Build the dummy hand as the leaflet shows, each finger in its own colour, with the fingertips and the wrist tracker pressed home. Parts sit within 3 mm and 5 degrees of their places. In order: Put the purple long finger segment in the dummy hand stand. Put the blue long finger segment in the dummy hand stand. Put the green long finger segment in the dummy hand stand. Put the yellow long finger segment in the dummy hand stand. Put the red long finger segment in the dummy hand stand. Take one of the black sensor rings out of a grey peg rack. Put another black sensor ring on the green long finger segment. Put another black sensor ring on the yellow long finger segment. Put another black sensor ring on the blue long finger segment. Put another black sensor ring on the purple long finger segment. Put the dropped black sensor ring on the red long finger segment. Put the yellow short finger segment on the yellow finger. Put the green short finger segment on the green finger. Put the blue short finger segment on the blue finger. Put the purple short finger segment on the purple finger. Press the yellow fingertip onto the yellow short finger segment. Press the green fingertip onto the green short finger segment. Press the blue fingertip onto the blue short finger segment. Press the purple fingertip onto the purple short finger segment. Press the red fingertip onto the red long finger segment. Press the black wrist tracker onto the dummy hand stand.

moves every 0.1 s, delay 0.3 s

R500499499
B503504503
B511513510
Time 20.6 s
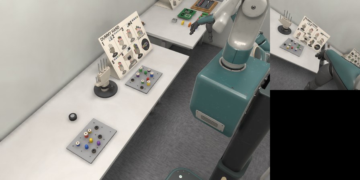C546 R589676521500600500423500564096t515488623i521606624m504606625r487607622l472604602e661676466

R497500498 B521525520
B530536529
B535543535
B536544536
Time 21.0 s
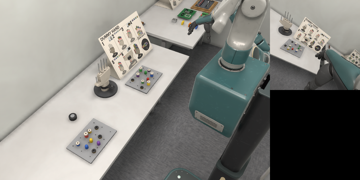C546 R587676521499600500423500563096t515488623i521606624m504606625r487607622l472604602e657676467

B533541533
B528534527
B519523519
B509511509
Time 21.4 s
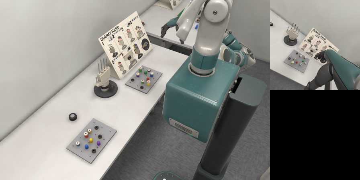C546 R550676515500600500417500555096t515488623i521606624m504606625r487607622l472604602e627676469

hold
hold
hold
hold
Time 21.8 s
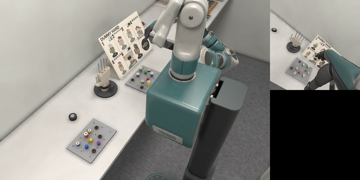C546 R528676510500600500414500550096t515488623i521606624m504606625r487607622l472604602e608676468

hold
hold
hold
hold
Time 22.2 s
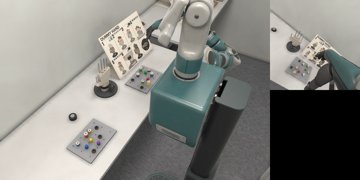C546 R530676511500600500414500551096t515488623i521606624m504606625r487607622l472604602e609676469

Rt500503501i500497501m500496500r499506498l499503498
Rt499514502i501498501m500483501r498517493l496506496
Rt499524503i501485504m500482501r498517493l496505497
Rt499522501m500483500r498516491l497505497
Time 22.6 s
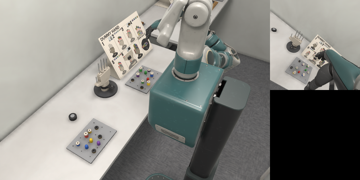C546 R529676511500600500414500551096t515488623i521606624m504606625r487607622l472604602e609676469

Rt501520499i500490502m500485499r498513492l498505496
Rm500486499r499509494l498505496
Ri500501500m500489500l498505496
Ri500505499m500494500l498505496
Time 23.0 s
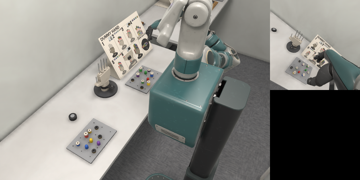C546 R529676511500600500414500551067t514509626i522594628m504588626r485625614l468609599e609676469

Ri500505499l499505496
Ri500502500l499504496
Ri500503500
Ri500502500
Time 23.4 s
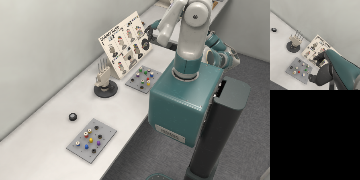C546 R529676511500600500414500551046t515521625i522590628m504573626r484634608l466615595e609676469

Rl499503497
hold
R500499498i500498500l499502498
Ri500497500
Ri500497500
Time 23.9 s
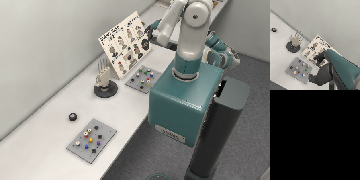C546 R529676511500600500414500551046t515521625i522591628m504573625r484634608l466617592e609676469

R499499498i500495500
Ri500494500
Ri500494500
Ri500495499
Ri500496499
Ri500496499
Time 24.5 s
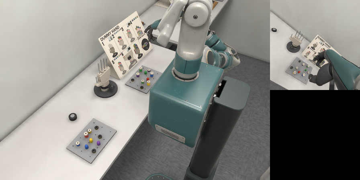C546 R529676510500600500414500551043t515521625i522585628m504573625r484634608l465618592e609676469

Ri500495499
Ri499495499
R500501499i500498500l500501499
R499503500i500499500
R497508502500501500500
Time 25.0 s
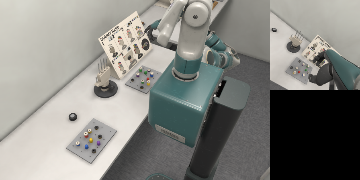C546 R529676510500600500414500551039t515521625i522577627m504573625r484634608l465618592e609676469

R494513504500502500500l500501499
R491518507500504500500
R489523510500505500500l499501499
R487528512501505500500
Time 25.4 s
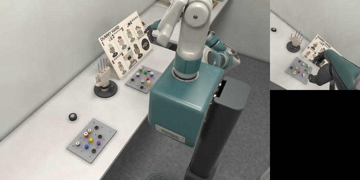C546 R529677511500600500414500551038t515521625i521574627m504573625r484634608l465619591e609676468

R486533512501505500500
R486535512500505500500
R486535513500505500500
R486534513501506501500
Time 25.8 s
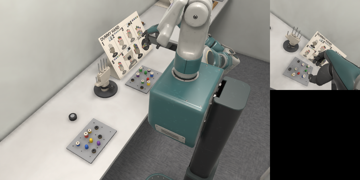C546 R525685515500600499417500556037t515521625i521574627m504573625r484634608l465619590e608677468

R485534513501506501500
R485534513501506500500
R485535513501506500500
R485535513501505501500
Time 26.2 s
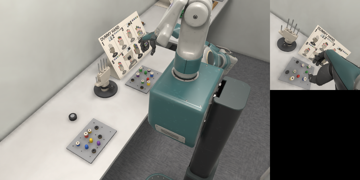C546 R518702521500600499422501563037t515521625i521574627m504573625r484634608l464620590e606679469

R486534512500505501500
R486532512500506500500
R487530511501506500500
R489526510501505500500
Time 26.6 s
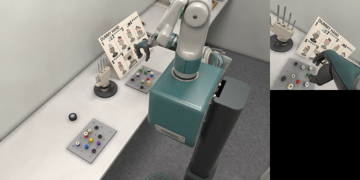C546 R512716527501600500427501568037t515521625i521574627m504573625r484634608l464620590e600682471

R491522508501504501500
R493516506
R495510503500501500500
R497504501500501500500
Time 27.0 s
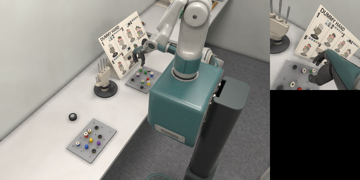C546 R506731533501600499433501574037t515521625i521574627m504573625r484634608l464620590e593688472

hold
hold
R501499499
hold
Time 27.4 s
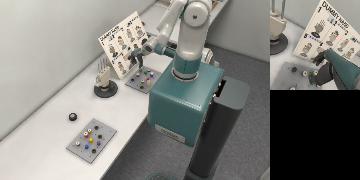C546 R504736535500600499435501576037t515521625i521574627m504573625r484634608l464620590e589690471

hold
R500501498
R501504498501500500500
R502508497502500501500
R502512497
R502517496501500501500
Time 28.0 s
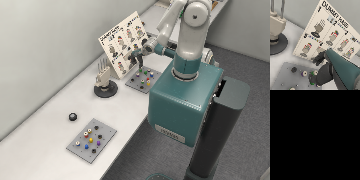C546 R504736535500600500435500576037t515521625i521574627m504573625r484634608l464620590e589691471

R502520497502500502500
R502522497
R502521497502500501500
R501518498
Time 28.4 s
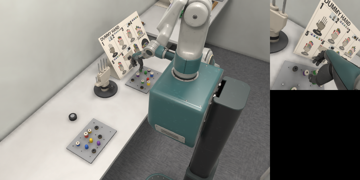C546 R504742534499600501435498576037t515521625i521574627m504573625r484634608l464620590e589693469

R501515498
R501510499
R500506499
R500502499
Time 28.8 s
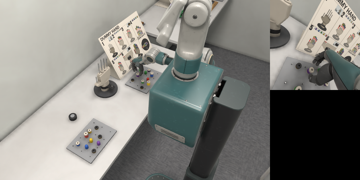C546 R505751534497600504435495576037t515521625i521574627m504573625r484634608l464620590e589696465

hold
hold
Rt500498500i500495499m500497500
Rt499509499i501497500m499497500
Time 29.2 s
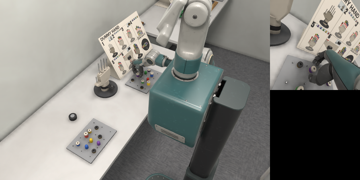C546 R505754534497600504435495576037t515521625i521574627m504573625r484634608l464620590e588697464

Rt498507500m499497501
Rt498507500i501498501m499497501
Rt500507500
Rt501507499m500497500
Rt501508499i500498500m500497500
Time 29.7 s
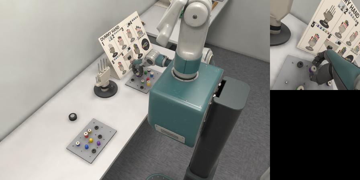C546 R505754534497600504435495576028t514527624i522571626m503570626r484634608l464620590e588697464

Rt501508499i500498500
Rt501507499i500498500m500497500
Rt501507499i500498500
Rt502509497i499498500m501497500
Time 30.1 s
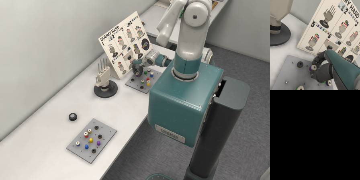C546 R505754534497600504435495576017t515535624i522568627m503566626r484634608l464620590e588697464

Rt502510497
Rm501497500
R500496498t501510497m501497500
R500492498
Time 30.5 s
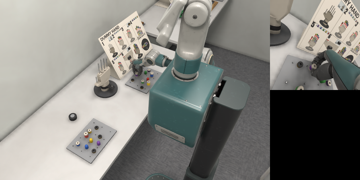C546 R505754534497600504435495576012t515540623i523569627m503564627r484634608l464620590e588697464

R501486499t500509497
R500479499
R498471497
R495465496500499500500
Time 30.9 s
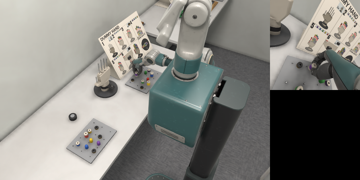C546 R505752534497600504435495576011t516543623i522571628m504565628r484634608l464620590e589697464

R491463494500497501500e504486513
R486462493500496501500
R482463491500495500500
R479464490501494500500
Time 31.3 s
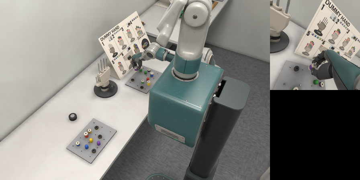C546 R504742533497600504435495576011t516543623i522571628m504565628r484634608l464620590e591694467

R478466489501493501500
R478467488500492501500
R477467487500492501500
R477466487500493501500
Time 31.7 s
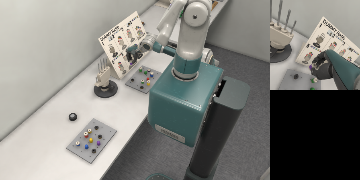C546 R495724530496600505429494570010t516543623i522571628m504565628r484634608l464620590e589689473

R477467486500493501500
R477467486500493501500
R475471487500494501500
R472475487500494501500
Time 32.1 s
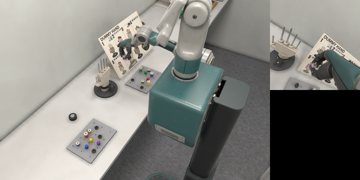C546 R487712525494600504422493563010t516543623i522571628m504565628r484634608l464620590e584685479

R469483487500495501500
R468490487
R472496489500499500500
R478499491
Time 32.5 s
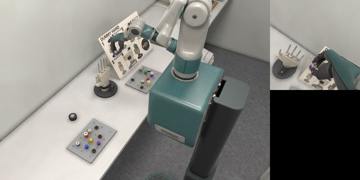C546 R476700520493600504417492555010t516543623i522571628m504565628r484634608l464620590e574683484

R486501493
R491500495
R496500497
R499499498
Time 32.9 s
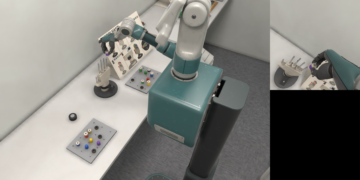C546 R463698515493600503415492553010t516543623i522571628m504565628r484634608l464620590e562684485

hold
R500499498
hold
R500500498501500501500
R501500498502500501500
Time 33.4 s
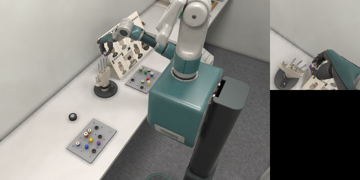C546 R461698515493600503415492553010t516543623i522571628m504565628r484634608l464620590e560685485

R501501497503500501500
R501502497504500501500
R501504497505500502500
R501504497506500503500
R502503497506500503500
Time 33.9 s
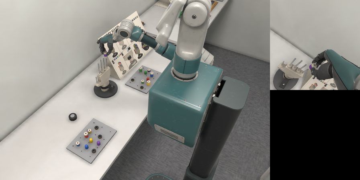C546 R461699514491599506416490553010t516543623i522571628m504565628r484634608l464620590e561685485

R502502497505500502500
R501501498503500501500
R500501498502500501500
R500501498
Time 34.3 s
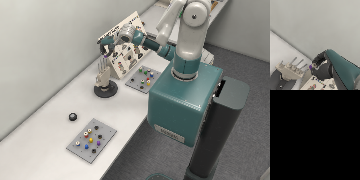C546 R461700514488599513416483552010t516543623i522571628m504565628r484634608l464620590e564687483

hold
hold
hold
R501500499
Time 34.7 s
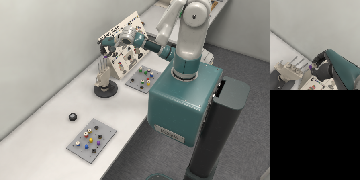C546 R462701514486598517416480551010t516543623i522571628m504565628r484634608l464620590e565688482

R501501499500500499500
R500503499
R500505499
R500505499
R501505499
R501505498
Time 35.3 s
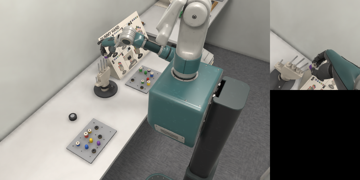C546 R462702514487598517416480551010t516543623i522571628m504565628r484634608l464620590e565688482

R501505498
R500503499
R501502499
hold
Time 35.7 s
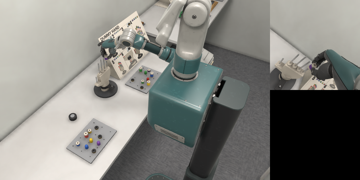C546 R462705514487598517416480551010t516543623i522572628m504565628r484634608l464620590e566689481

hold
hold
hold
hold
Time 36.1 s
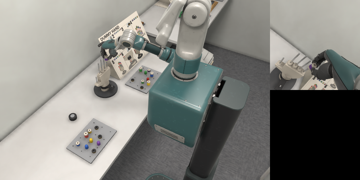C546 R462706514487598517416480551010t516543623i522572628m504565628r484634608l464620590e566689481

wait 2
R501500498
R500502498
R500505498
R500508498
R500510498
R500511498
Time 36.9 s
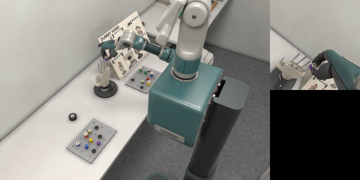C546 R462707514487598517416480551010t516543623i522572628m504566628r484634608l464620590e567689481

R500511499
R500511499
R500510499
R500510499
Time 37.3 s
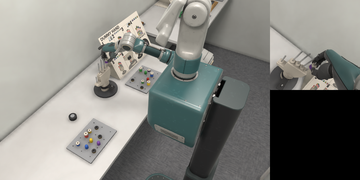C546 R462711514487598517416480551010t516543623i522572628m504566628r484634608l464620590e567691479

R500508499
R500505499
R501503499
R501503498
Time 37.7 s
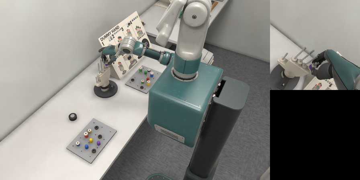C546 R462716514487598517416480551010t516543623i522572628m504565628r484634608l464620590e568692478

hold
hold
R500499499
hold
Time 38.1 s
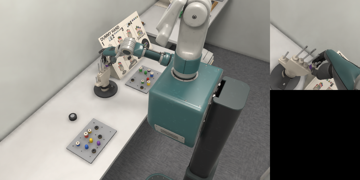C546 R462718514487598517416480551010t516543623i522572628m504565628r484634608l464620590e568693477

hold
hold
Rt501495500i500502500m500503499
Rt504495500i500504500
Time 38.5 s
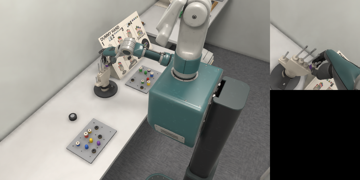C546 R462718514487598517416480551010t516543623i522572628m504565628r484634608l464620590e568693477

Rt505494500
Rt502493501i500502500m500504501
Rt498493501i500502500m500503500
Rt496493501i499502500
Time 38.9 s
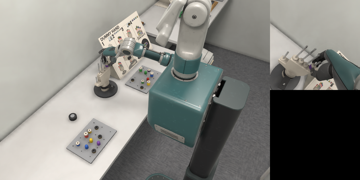C546 R462718514487598517416480551017t519539623i522574628m504568627r484634608l464620590e568693477

Rt497493501i499502500m500503500
Rt498493501i499502500m500503500
Rt498493500i500502499m500503499
Rt498494500i500502499m500503499
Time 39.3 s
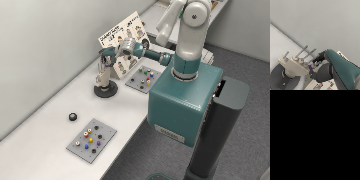C546 R462718514487598517416480551027t518531624i522577628m504571627r484634608l464620590e568693477

Rt499495500i500502499
Rm500503499
Rt500499500l500501499
R500496498
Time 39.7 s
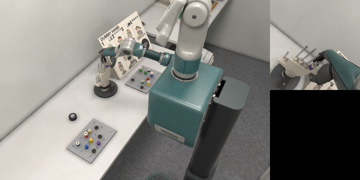C546 R462718514487598517416480551038t515523624i521579627m504575627r484634608l464620590e568693477

R500492498m500500499
R500485498
R500479499
R500471499t500499500
R502467499
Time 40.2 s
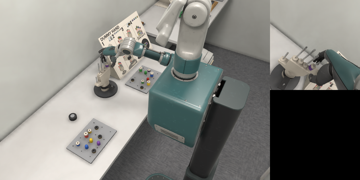C546 R462716514487598517416480551042t515522624i521580627m504577625r484634608l464620589e568693478

R513473502499500500500
R526486505
R534502508499501500500
R535514508499501500500
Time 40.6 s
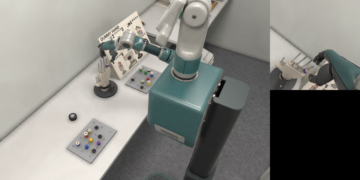C546 R462705514487598517416480551042t515521624i521580627m504577625r484634608l464621589e566689481

R534519508498501499500
R534519508
R535519509499501500500
R537519508499501500500
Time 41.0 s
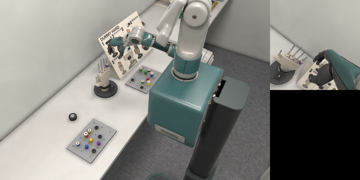C546 R473704517487598515417481552042t515521624i521580627m504577625r484634608l464621589e579685481

R537519507
R536519506498501500500
R536520507
R536520508499501499500
